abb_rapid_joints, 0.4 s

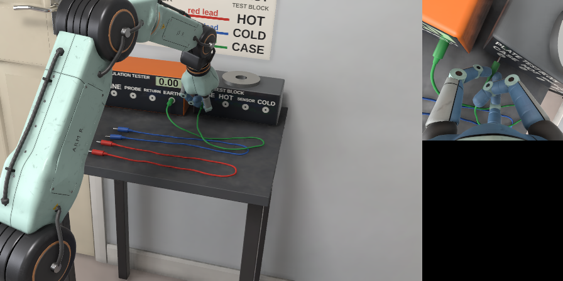R joints -1 13 85 12 40 67, 649 39 855, 48 14 -87, 28 -96 0, 11, tips 0 -10 140, -18 -10 95, -1 10 144. Torso joints 5. Camera -393 -497 1366, 80 38 -47, 46 -89 6
MoveAbsJ [-0.5,13.3,84.5,11.9,39.8,67.1], vmax, fine, tool0;
g_MoveTo 11.4;
Set_thumb [0.0,-10.3,140.2];
Set_index [-17.8,-10.1,95.0];
Set_middle [-0.8,10.3,143.5];
Set_torso [5.5];

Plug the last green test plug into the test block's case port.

MoveAbsJ [-0.6,14.3,83.0,11.8,40.5,67.1], vmax, fine, tool0;
g_MoveTo 8.4;
Set_thumb [0.0,3.1,131.7];
Set_index [-17.8,-10.0,95.6];
Set_middle [6.6,-11.1,132.5];
